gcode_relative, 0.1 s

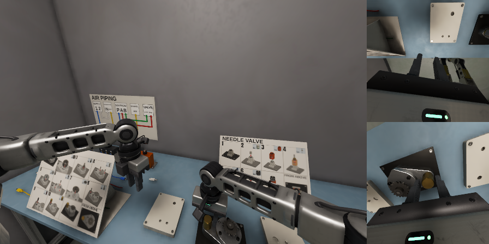R 431 119 79, 0 0 -100, -15 99 0, 37. L 329 359 213, 0 0 -100, 0 -100 0, 30. Base. Camera 121 46 564, 82 47 -33, 49 -87 0

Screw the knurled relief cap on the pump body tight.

T1 G91 G1 X0.0 Y0.0 Z0.0 A0.0 B0.0 C2.2 S37.2
